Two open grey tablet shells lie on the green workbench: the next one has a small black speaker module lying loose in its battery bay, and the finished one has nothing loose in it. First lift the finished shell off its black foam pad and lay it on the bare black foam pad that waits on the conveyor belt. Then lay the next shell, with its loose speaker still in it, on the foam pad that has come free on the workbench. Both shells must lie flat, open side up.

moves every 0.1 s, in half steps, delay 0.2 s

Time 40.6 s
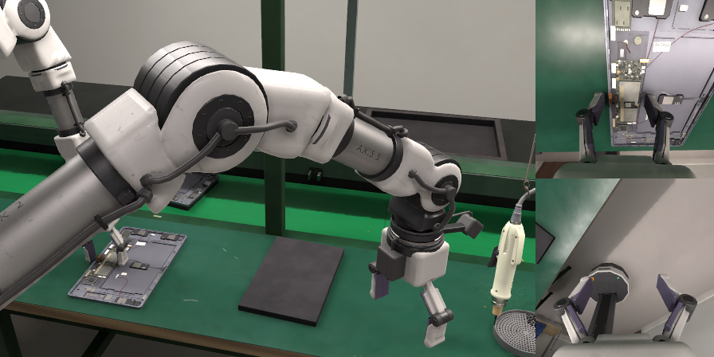C531 R542647404500600500550500413096e482555369 L409703516503600499596497474051e385573517

L500500496501500498490
L499494497500500500490
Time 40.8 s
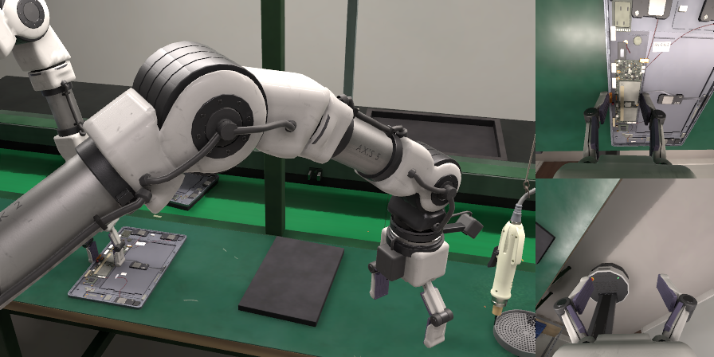C531 R542647404500600500550500413096e482555369 L409703516503600499596497474050e385573517

L499484497500500500490
L499470494
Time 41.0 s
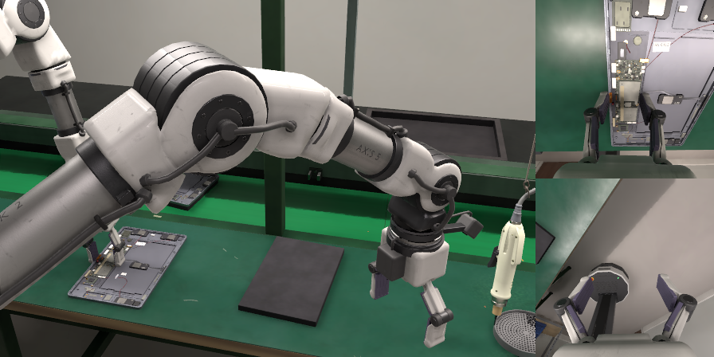C531 R542647404500600500550500413096e482555369 L409703516503600499596497474050e385573517

L497456493
L496450495
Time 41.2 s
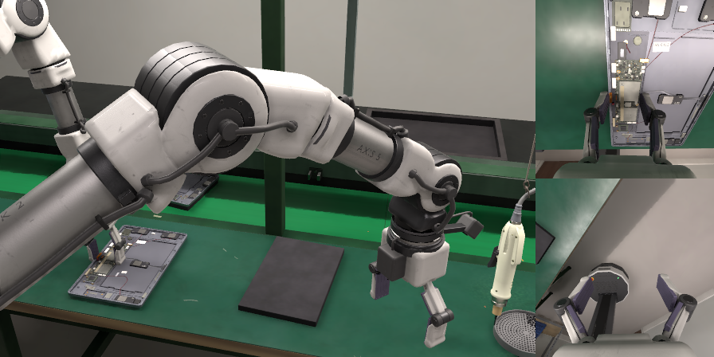C531 R543647404500600500550500413096e482555369 L409700516503600499596497474050e384571517

L496454495
L498472496
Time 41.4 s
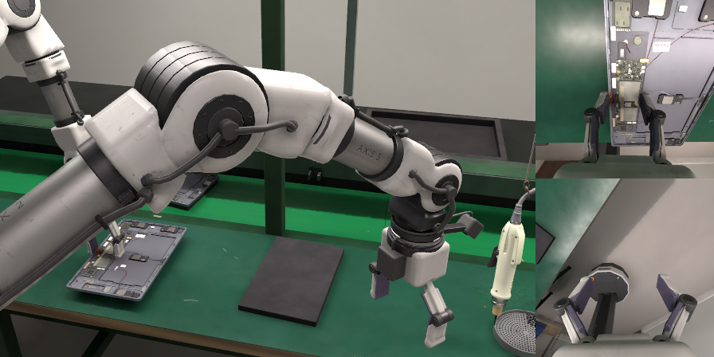C531 R542647404500600500550500413096e482555369 L409695516503600499596497474050e380567517

hold
hold
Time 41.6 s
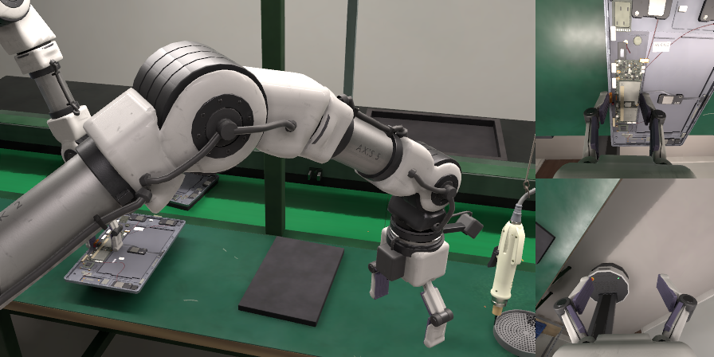C531 R542647404500600500550500413096e482555369 L409692516503600499596497474050e378564517

hold
L498496496
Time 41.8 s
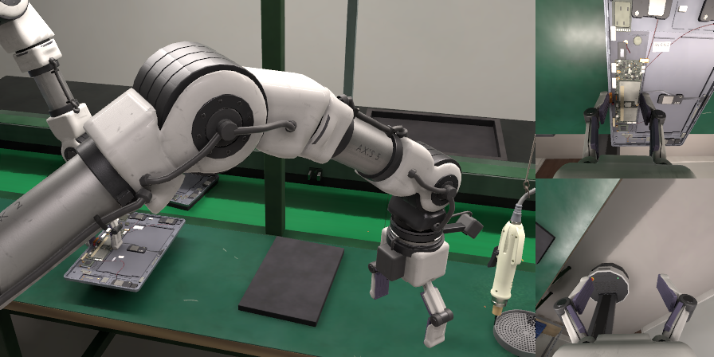C531 R542647404500600500550500413096e482555369 L409692516503600499596497474050e378564517

L504496493499500497500
L517496492
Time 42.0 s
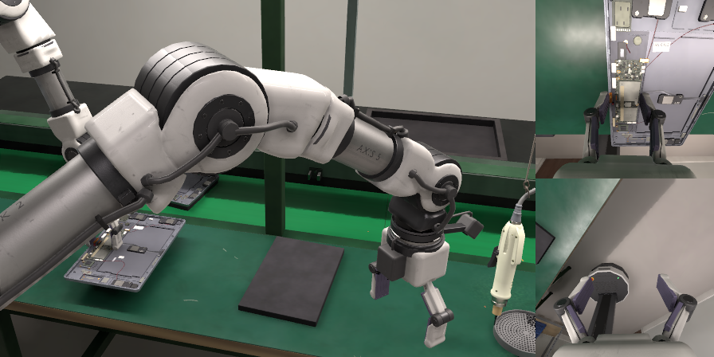C531 R542647404500600500550500413096e482555369 L409692516503600499596497474050e378564517

L536498488
L556498483
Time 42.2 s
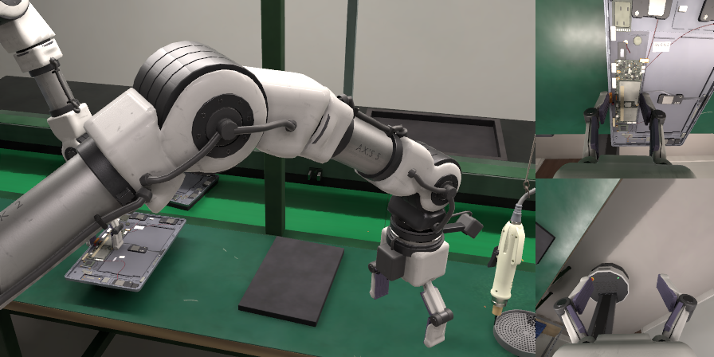C531 R542647404500600500550500413096e482555369 L410692515503600499596496474050e380564516

L575496479501502498500
L588496478
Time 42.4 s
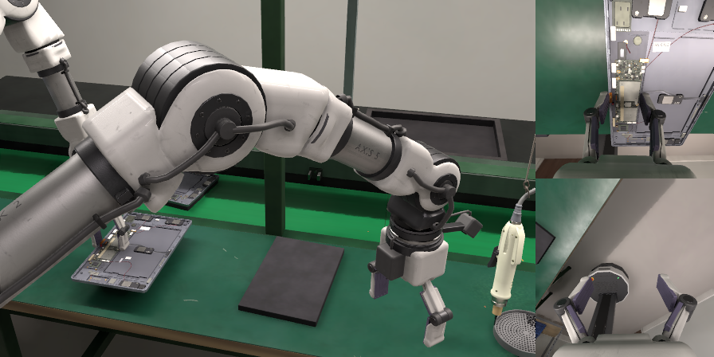C531 R542647404500600500550500413096e482555369 L416692514503600499597497474050e388563512

L594496475501502498500
L600496474499502497500
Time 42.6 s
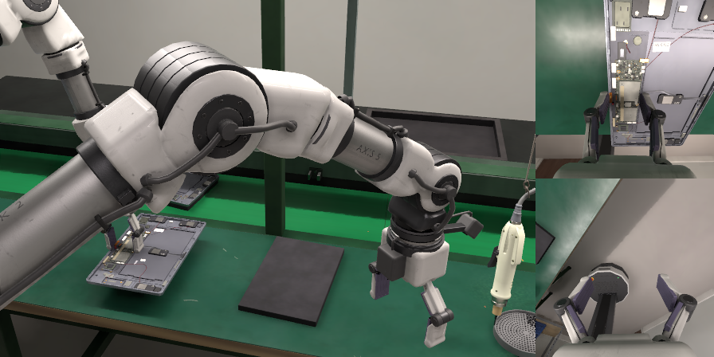C531 R543647404500600500550500413096e482555369 L426692512502600499596497473050e399563505

L602496475499504497500
L602496475
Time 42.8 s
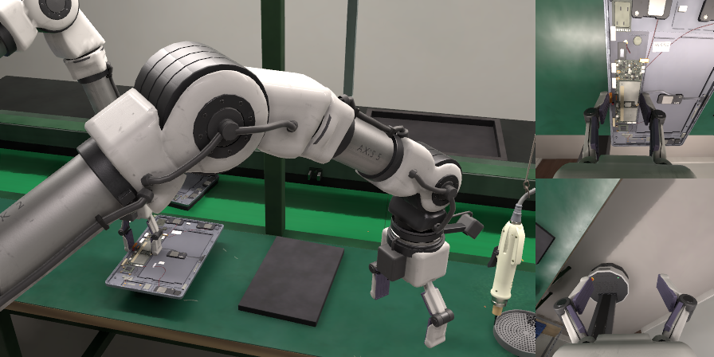C531 R543647404500600500550500413096e482555369 L436692509502600500596498473050e409564497

L602496475
L602496475498502496500
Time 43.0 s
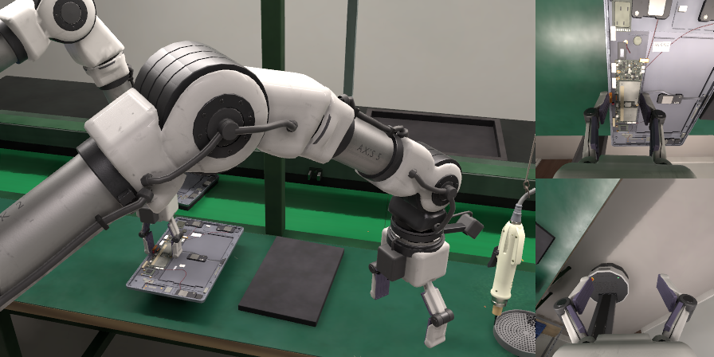C531 R543647404500600500550500413096e482554369 L447692507502600500596498472050e417566490

L602498478
L602500482499502497500
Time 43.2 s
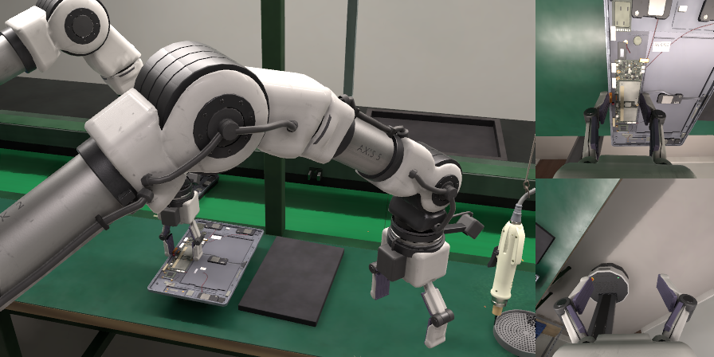C531 R543647404500600500550500413096e482554369 L458692504502600499596498471050e422569484

L602500485500504496500
L603500488
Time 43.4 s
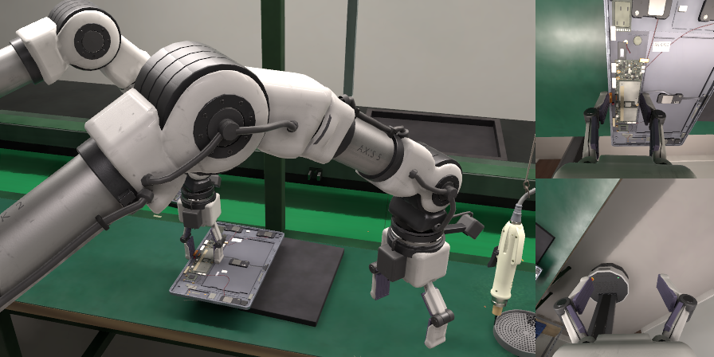C531 R543647404500600500550500413096e482554369 L472693502502600499595498470050e427574480

L596502495499502497500
L584504502499502497500
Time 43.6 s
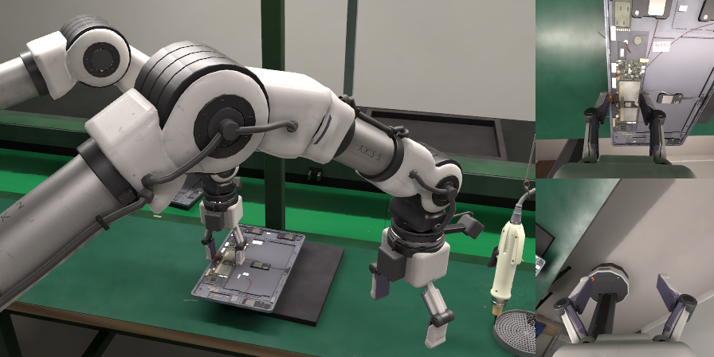C531 R543647404500600500550500413096e482554369 L480693501502600499595497469050e431580476

L564508508
L544512509
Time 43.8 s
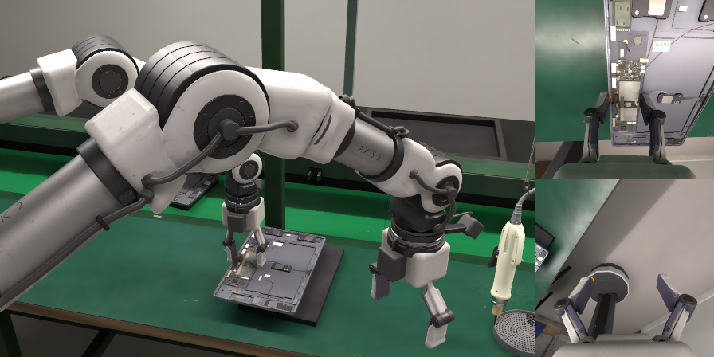C531 R543647404500600500550500413096e482554369 L489694501502600498595498468050e433588475

L525516506
L508518503
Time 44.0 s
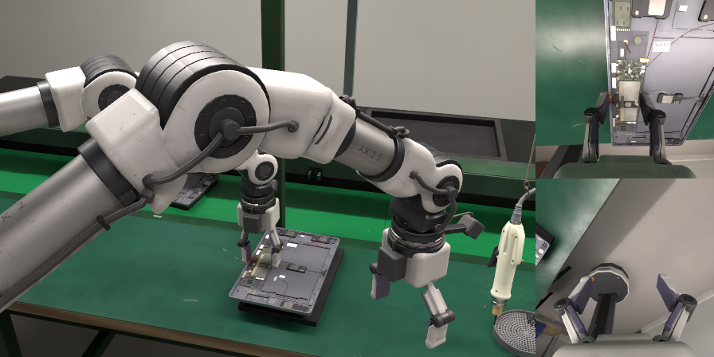C531 R543647404500600500550500413096e482554369 L495695501503600498595497468050e434595474

L499516502501502498500
L497512501
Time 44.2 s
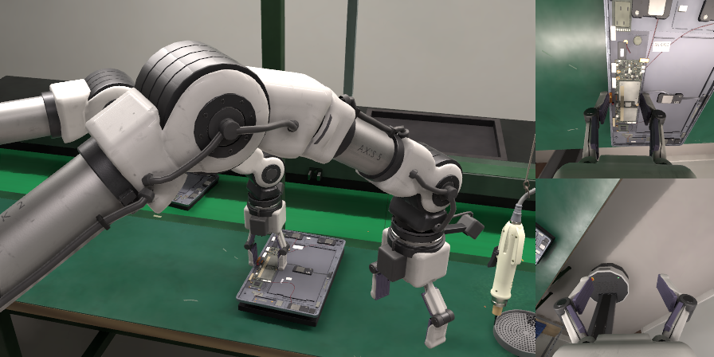C531 R543647404500600500550500413096e482554369 L496697502503600498595497468050e434599474

L497504501
L496500500
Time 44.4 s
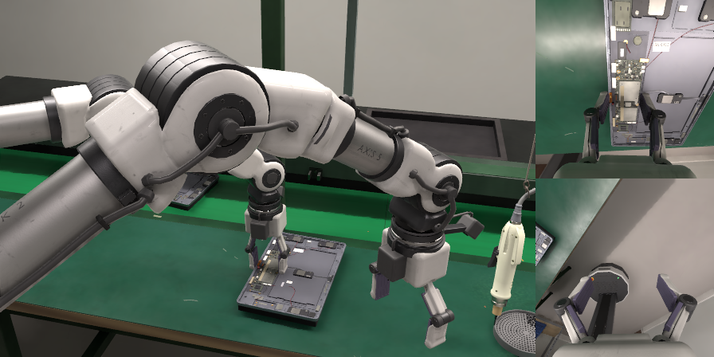C531 R543647404500600500550500413096e482554369 L496699502503600499594497467050e434601474

hold
hold
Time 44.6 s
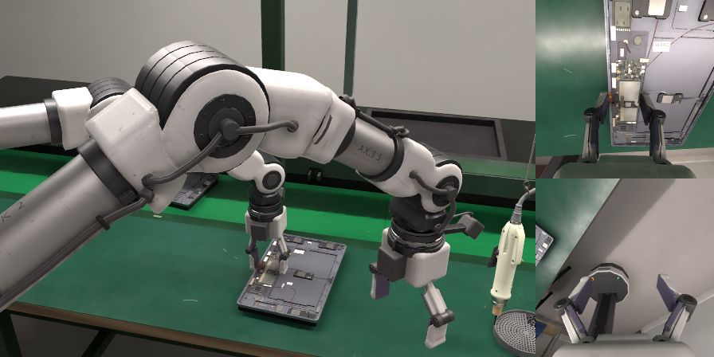C531 R543647404500600500550500413096e482554369 L496700502503600499594497467050e434601475

hold
hold
hold
L496496500
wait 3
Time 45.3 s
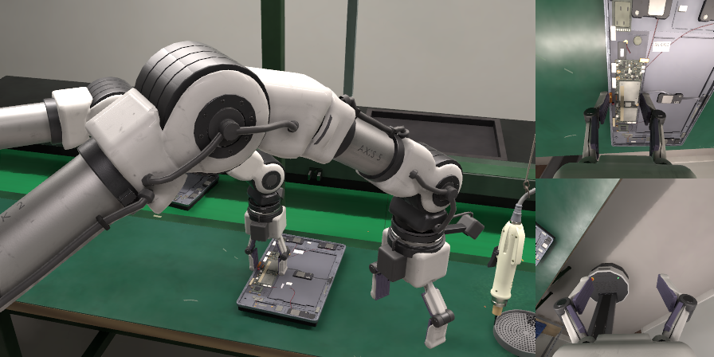C531 R543647404500600500550500413096e482554369 L496700502503600499594497467050e434601475

L496496500500500500515
L496498500500500500511
L497498498
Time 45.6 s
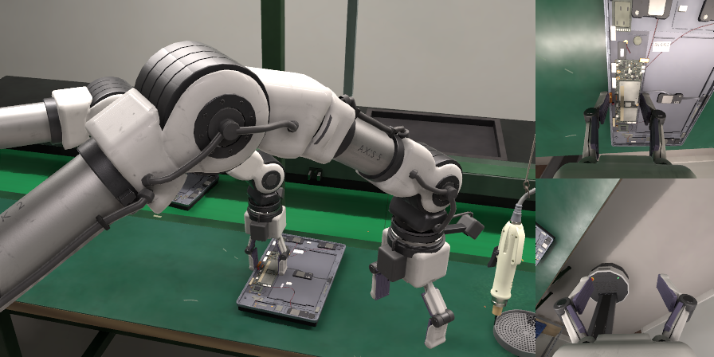C531 R543647404500600500550500413096e482554369 L496700502503600499594497467050e434601475

hold
L497492498
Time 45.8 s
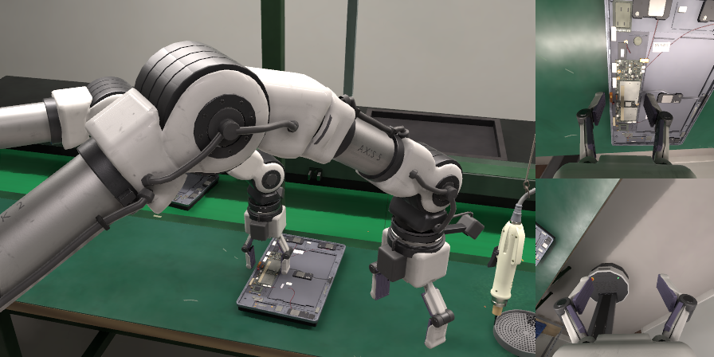C531 R543647404500600500550500413096e482554369 L496700502503600499594497467061e434601475

L496484500
L494468498500500500504
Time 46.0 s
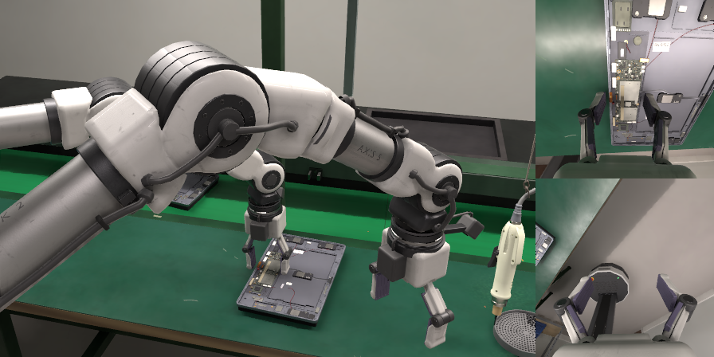C531 R543647404500600500550500413096e482554369 L496700502503600499595497467061e434601475

L493450496
L485434490500500500518
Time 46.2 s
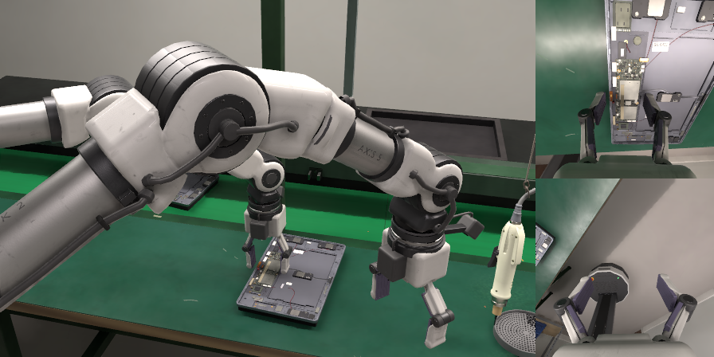C531 R543647404500600500550500413096e482554369 L496698502503600499595497467061e434598475

L474420486
L464418482500500500521
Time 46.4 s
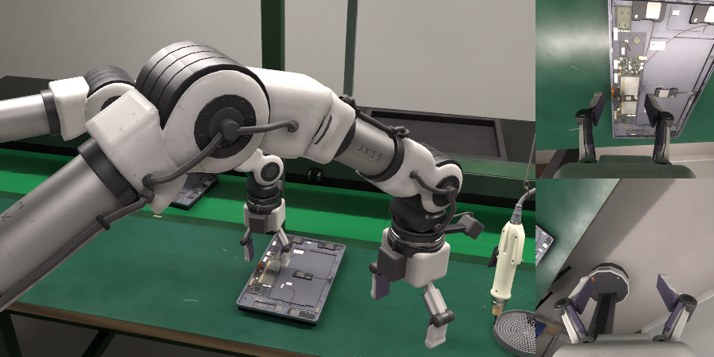C531 R543647404500600500550500413096e482554369 L495692502503600499595497468068e434590474

L457424477
L457442477
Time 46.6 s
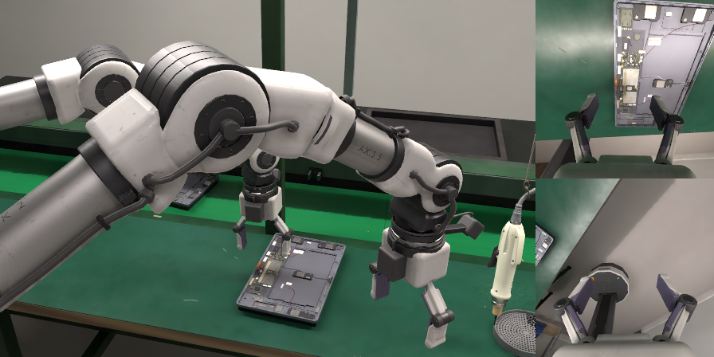C531 R543647404500600500550500413096e482554369 L492684500504600499595496468084e432579473

L467460481
L477476488
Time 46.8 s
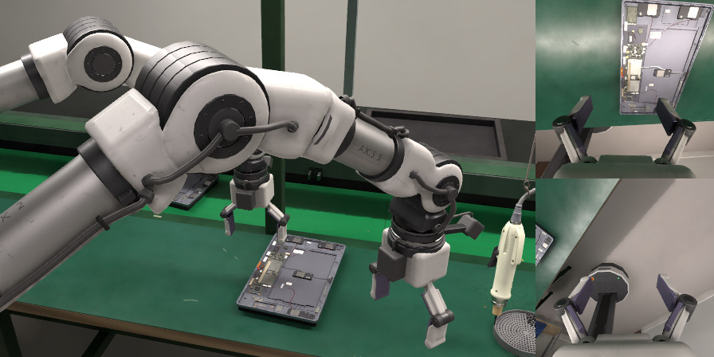C531 R543647404500600500550500413096e482554369 L488676498504600500594496467096e430569471

hold
hold
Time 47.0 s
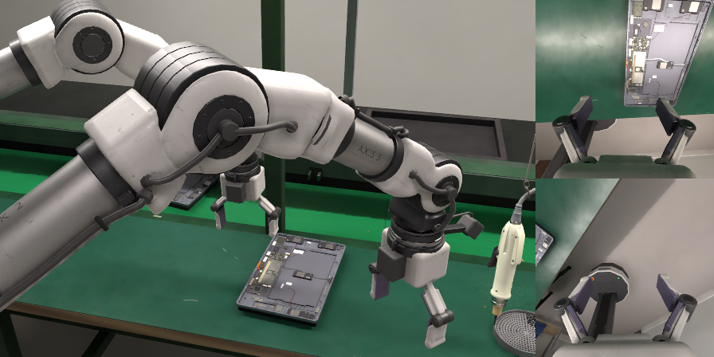C531 R542647404500600500550500413096e482555369 L485673496504600499595496468096e429566469

hold
hold
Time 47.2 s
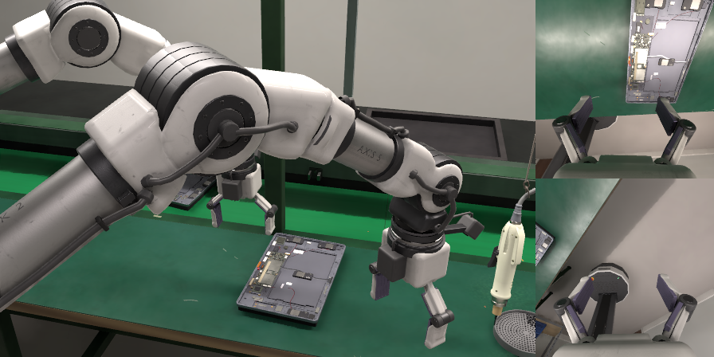C531 R543647404500600500550500413096e482555369 L485672496504600499595496468096e429565469

hold
hold
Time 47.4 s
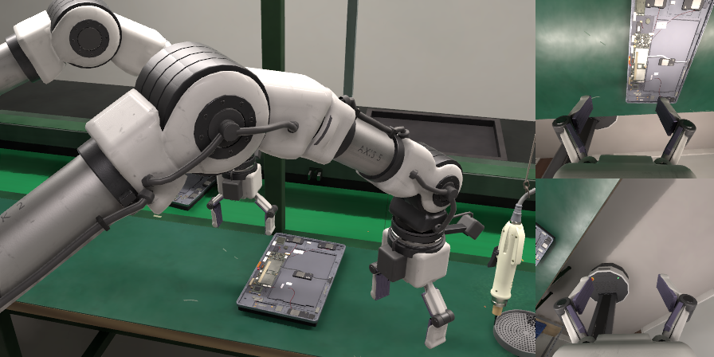C531 R543647404500600500550500413096e482554369 L485673496503600499595496468096e429565469

hold
hold
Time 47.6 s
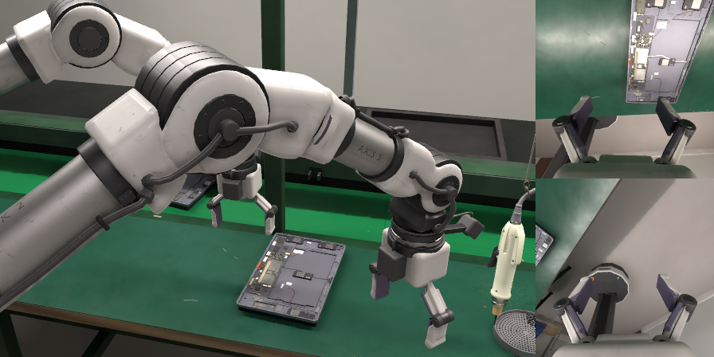C531 R543647404500600500550500413096e482554369 L484672496503600499595496468096e429565470

hold
hold
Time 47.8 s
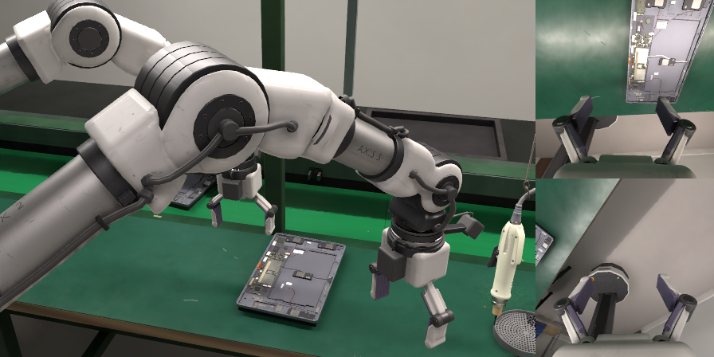C531 R543647404500600500550500413096e482554369 L485672496503600499595497468096e429566470

hold
hold
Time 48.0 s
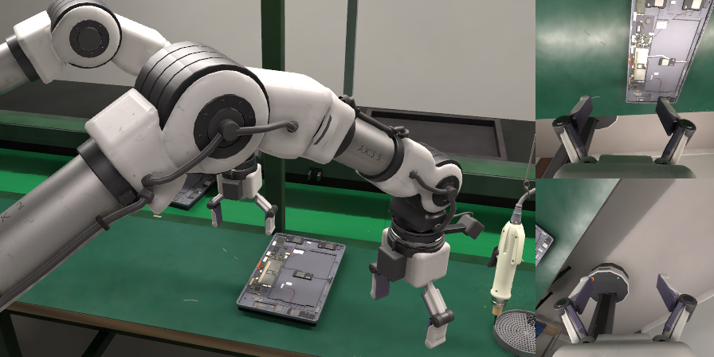C531 R543647404500600500550500413096e482554369 L485673496503600499595497468096e429566470

hold
hold
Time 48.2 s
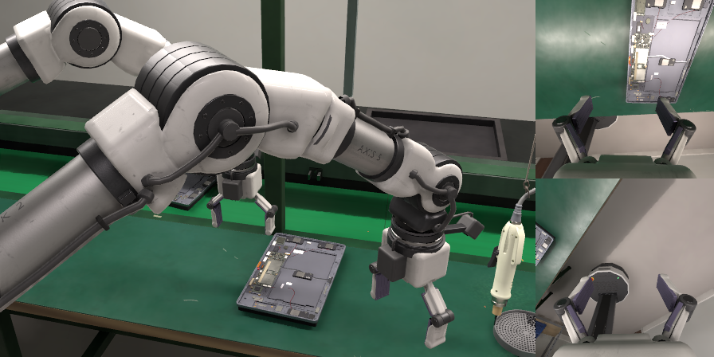C531 R543647404500600500550500413096e482554369 L485673496503600499595497468096e429566470

hold
hold
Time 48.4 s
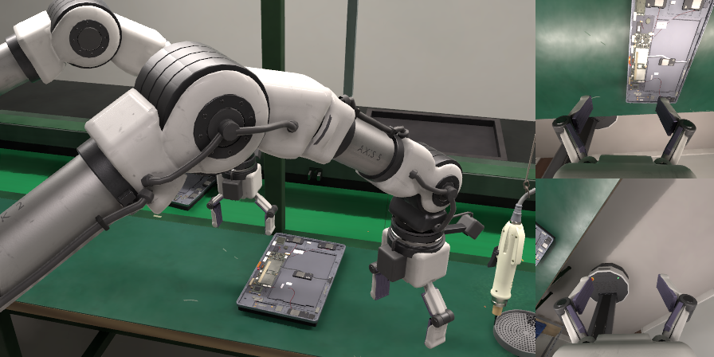C531 R543647404500600500550500413096e482554369 L485672496503600499595497468096e429566470

hold
hold
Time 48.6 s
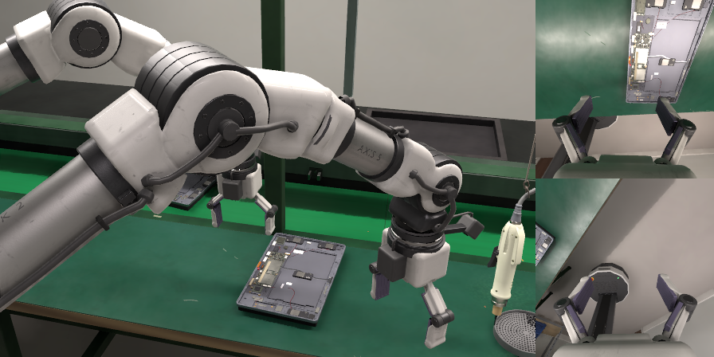C531 R543647404500600500550500413096e482554369 L485672496503600499595496468096e429566470

done
